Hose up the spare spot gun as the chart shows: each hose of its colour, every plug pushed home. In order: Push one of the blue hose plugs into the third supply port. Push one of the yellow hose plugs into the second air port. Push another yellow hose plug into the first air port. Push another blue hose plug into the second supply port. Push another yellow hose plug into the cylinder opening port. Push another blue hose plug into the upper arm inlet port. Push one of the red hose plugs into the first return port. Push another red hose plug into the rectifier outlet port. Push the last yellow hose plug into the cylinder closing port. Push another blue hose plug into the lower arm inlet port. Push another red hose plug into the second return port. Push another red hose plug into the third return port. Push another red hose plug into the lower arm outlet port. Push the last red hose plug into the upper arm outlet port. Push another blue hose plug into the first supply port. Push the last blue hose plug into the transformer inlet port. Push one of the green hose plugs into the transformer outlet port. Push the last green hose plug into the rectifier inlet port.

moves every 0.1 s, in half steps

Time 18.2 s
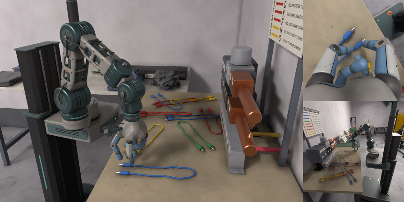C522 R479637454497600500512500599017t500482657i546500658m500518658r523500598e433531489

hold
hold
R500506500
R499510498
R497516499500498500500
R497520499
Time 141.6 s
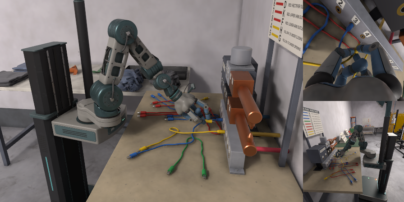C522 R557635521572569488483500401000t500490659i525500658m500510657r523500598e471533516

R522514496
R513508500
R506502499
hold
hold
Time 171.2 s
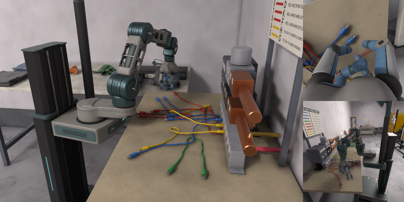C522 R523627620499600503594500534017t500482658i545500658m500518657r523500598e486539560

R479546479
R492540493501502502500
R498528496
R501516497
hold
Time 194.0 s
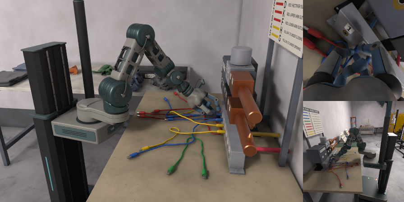C522 R575638548575566491488500401000t500491658i528500658m500510655r523500598e488539536

R515506493
hold
R513504494
R508502494
R502502495
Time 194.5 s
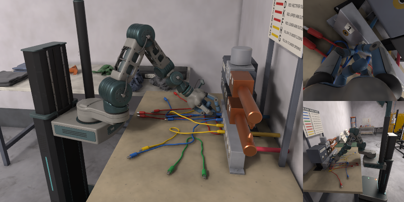C522 R574638548575565491488500401000t500491658i528500658m500510655r523500598e488539537

R499502494
R502504495t500499499m500491497
R508504494t500499498
R516504492t500499497m500491498
R522504494t500502495m500490497
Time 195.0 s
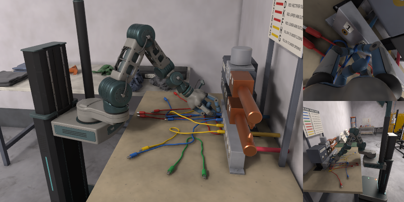C522 R575638547575565490487500401001t500486658i528500658m500506655r523500598e488539537

R527504496t500506495m500490497
R528504498t500512495m500489495
hold
hold
Rt500510500m500497498
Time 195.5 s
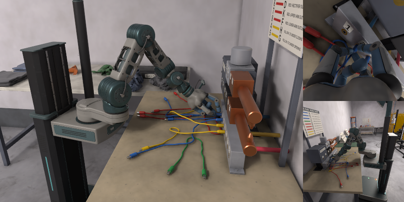C522 R575638547575566490487500401001t500486658i528500658m500506655r523500598e488539536

Rt500511500m500495496
R525504497m500493495
R522506494t500513497m500487492
R516506492t500512494m500484490
R507504492t500510492m500484491
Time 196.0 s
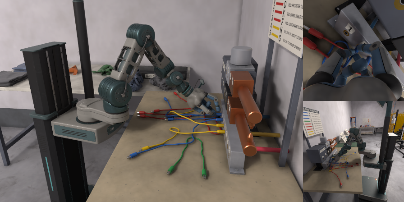C522 R574638548575565491488500401000t500492660i528500658m500511656r523500598e488539537

R498504492
R495502494
R490502498t500500498m500489496
Rt500501497m500489496
Rt500502495m500489496
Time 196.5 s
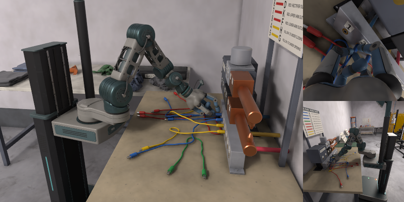C522 R574638547576565490487500401001t500487658i528500658m500506655r523500598e487539537

R494500501t500506494m500487493
Rt500509495m500486491
Rt500506499m500487491
Rt500505500m500488492
Rt500491501m500508501
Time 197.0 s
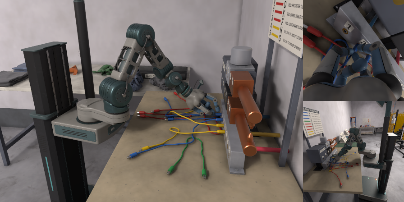C522 R573638547576565490487500401000t500487658i528500658m500505655r523500598e487539537

hold
Rm500508500
Rm500509501
Rm500510502
hold
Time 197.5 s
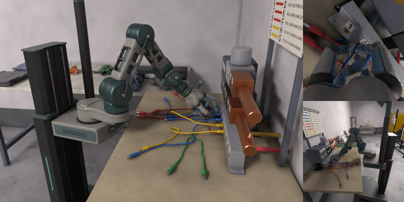C522 R573638548575565490487500401021t500478658i528500658m500518657r523500598e487539537

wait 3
Rm500501500
hold
hold
R492494502
R481484502
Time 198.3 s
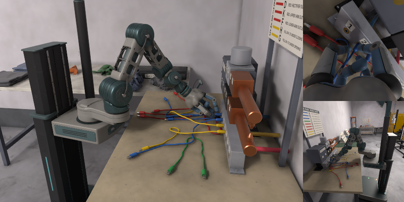C522 R572637548575565490487500401025t500478658i528500658m500522658r523500598e486538537

R468470506
R461460511499496503500
R466456527500484509500
R482456546501470517500
R506464570499454527500
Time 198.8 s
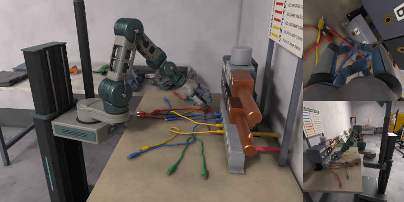C522 R564627556570571502502500400025t500478658i528500658m500522658r523500598e476532529

R526474589495440533500
R537488602492430535500
R540500605489428534500
R538516591488436530500
R529532572489448523500
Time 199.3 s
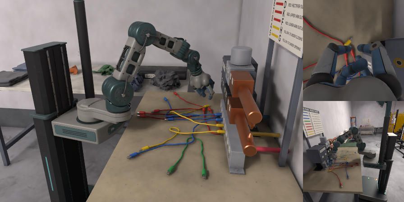C522 R572628581537589525557499418025t500478658i528500658m500522658r523500598e489536532

R519542546493468514500
R511544524498484505500
R504534509
R501522502500498500500
R498510501
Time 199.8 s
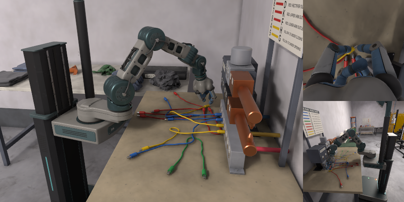C522 R574637586530592527566500425025t500478658i528500658m500522658r523500598e499542538

hold
R500500500
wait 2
Ri509500499
hold
Ri509500500
Ri512500500
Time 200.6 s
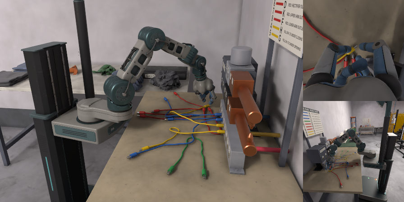C522 R574637586530592527566500425025t500478658i536500657m500522658r523500598e499543538

hold
Ri507500500
hold
hold
hold
R501506502
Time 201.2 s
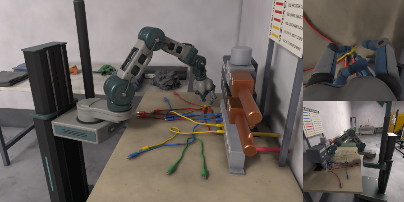C522 R574637586530591527566500425025t500478658i545500657m500522658r523500598e499543538

R502512504500502500500e501510497
R503518507502504499500e506512504
R504522505502506499500e509508509
R505524506e511510510
R504522505e510512507
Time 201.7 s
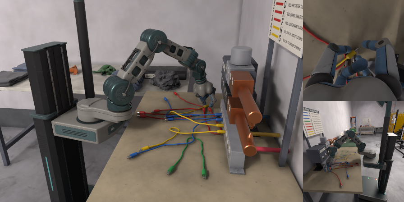C522 R575642588531591526564500423025t500478658i545500657m500522658r523500598e501545539

R503516501
R503510501
hold
Rt500499499
hold
Rm500501500
Rm500502500
Rt500512501m500492500
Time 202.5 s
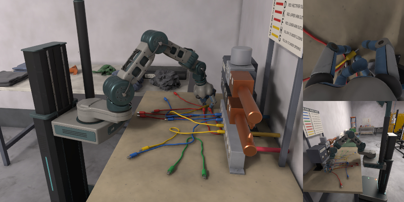C522 R576644588532591526564500423025t500477657i545500657m500521657r523500598e502546540

Rt500511501
Rt500511501
R501504497t500511500
Rt500511500m500495499
Rt500514497
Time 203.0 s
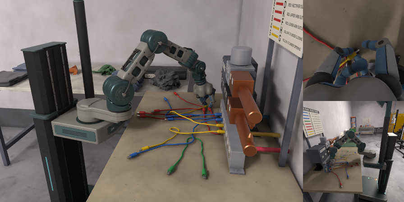C522 R575643589531591527564501423011t500489661i545500657m500518659r523500598e502546540

Rt500515493m500494498
Rt500511492
Rt500499497
Rt500491499
Rt500490499
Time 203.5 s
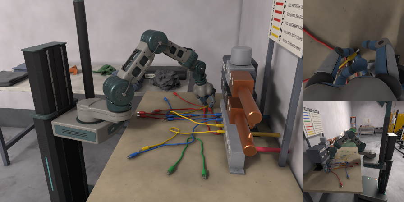C522 R576643588532591527564500423012t500488659i545500657m500518659r523500598e502546540

Rt500494497
Rt500502496
Rt500508497
Rt500509500
Rt500511501
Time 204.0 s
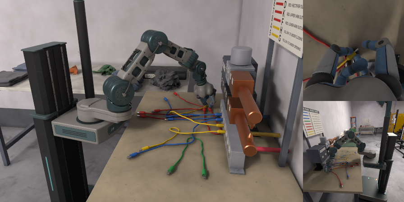C522 R576643588532591526564500423011t500486657i545500657m500516658r523500598e502546540

R498500501t500511500
R498494501499498503500t500511500
R496484502495490504500t500512497
R492474506494480505500t500511495
R482474517493464508500t500506494
